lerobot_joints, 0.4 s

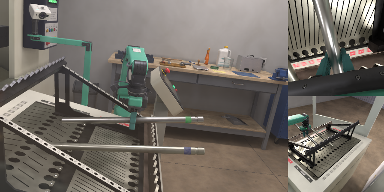R joints -6 30 65 87 96, 526 57 1017, -4 0 -100, -100 -1 4, 25. Camera 1530 56 1415, -96 3 -27, 0 99 13
{"j1.pos": -6.2, "j2.pos": 30.4, "j3.pos": 64.8, "j4.pos": 87.2, "j5.pos": 95.7, "grip.pos": 22}

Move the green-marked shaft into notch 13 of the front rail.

{"j1.pos": 3.6, "j2.pos": 23.0, "j3.pos": 71.9, "j4.pos": 90.2, "j5.pos": 85.7, "grip.pos": 0}
